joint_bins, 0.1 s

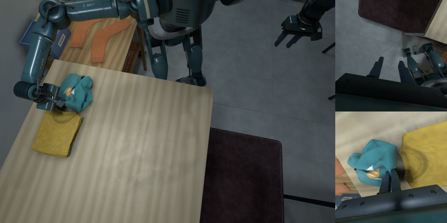R joints 59 99 -81 66 -76 85 -93, 213 -697 85, -17 12 -98, 83 -52 -21, 4. L joints 112 68 -89 113 -73 106 20, 382 308 288, 0 0 -100, -46 -89 0, 42. Torso joints 349. Base. Camera 688 -368 884, -30 15 -94, 36 93 4

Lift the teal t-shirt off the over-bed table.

127 127 125 127 130 123 127 0 128 128 128 128 128 128 128 96 128 128 128 128
